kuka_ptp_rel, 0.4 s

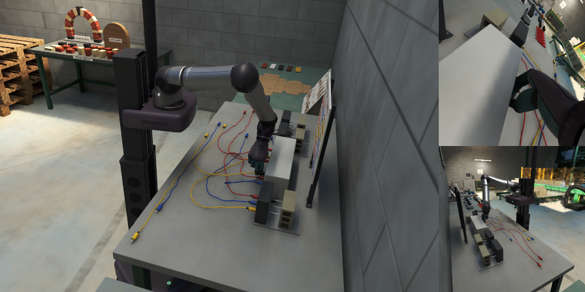R joints 26 76 46 99 93 -82 -10, 467 -41 53, -1 0 -100, -23 -97 0, 7, tips 13 35 125, 24 58 126, 7 56 125, -10 43 56, -22 42 51. Torso joints 865. Base. Camera 400 -1215 855, -9 86 -51, 99 13 5

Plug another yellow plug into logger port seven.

PTP_REL {A1 -0.73, A2 0.28, A3 0.19, A4 -2.66, A5 0.63, A6 -0.46, A7 -1.98}
GRIP(0.0)
SET_base({forward -0.3, left 0.0, turn_left -0.01})
